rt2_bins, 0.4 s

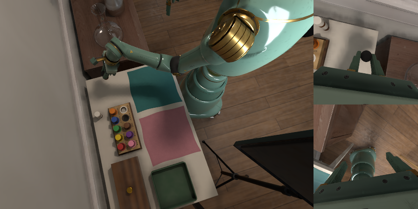R 392 -129 961, 0 0 -100, 0 -100 0, 110. L 514 413 930, 35 35 -87, 70 -71 0, 28. Base. Camera 81 637 1738, 13 -25 -96, -88 -48 0

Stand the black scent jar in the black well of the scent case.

0 128 128 128 128 128 128 0 80 160 131 128 127 128 209 128 128 128
